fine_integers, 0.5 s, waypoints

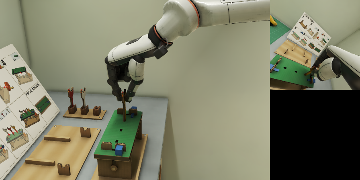R 552 -69 184, 11 -13 -99, 99 -11 12, 0, tips 16 58 177, 24 79 178, 9 64 89, -14 61 80, -31 59 72. Base. Camera 301 630 534, 27 -87 -41, -96 -29 -1
55175,-6865,18386,22184,19773,-104,0,1617,5771,17673,2354,7867,17840,922,6382,8918,-1432,6079,7956,-3128,5936,7226,0,0,0

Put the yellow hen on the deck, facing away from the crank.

55213,-6870,18200,22047,19825,-138,0,1922,6760,17387,2471,6912,17534,953,6366,8974,-1482,6078,7988,-3055,5874,7333,-76,-86,-1
